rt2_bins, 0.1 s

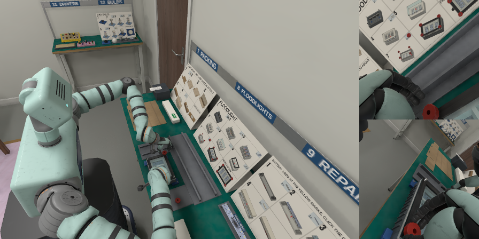R 378 -73 63, 0 0 -100, 18 98 0, 18, tips 13 23 104, 18 53 105, 3 55 105. L 477 75 75, 0 0 -100, -98 -20 0, 36, tips 12 -15 104, 18 -64 105, 3 -63 106. Base. Camera 268 -573 920, 30 68 -67, 93 -38 4

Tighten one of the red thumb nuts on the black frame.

0 128 128 128 128 128 128 244 128 128 128 128 128 128 128 128 128 129 128 123 128 128 128 148 128 128 128 128 128 128 128 128 128 128 128 128
